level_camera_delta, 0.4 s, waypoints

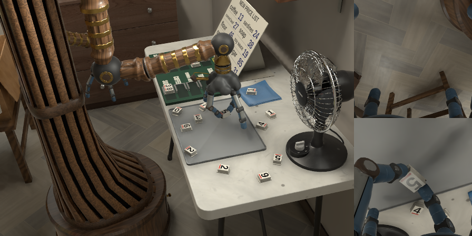R 104 958 1352, 0 100 0, 83 0 55, 30, tips 0 -25 178, 116 0 177, 0 25 178, -115 0 177. L -477 1207 1982, 0 100 0, 44 0 -90, 195, tips 0 110 179, 110 0 179, 0 -110 179, -110 0 179. Base. Camera 1774, -5 58 81, 100 8 0

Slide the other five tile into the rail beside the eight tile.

R470498654501514500485t500513493i500500499m500479489r500500500 L500500500500500500500 B500500500
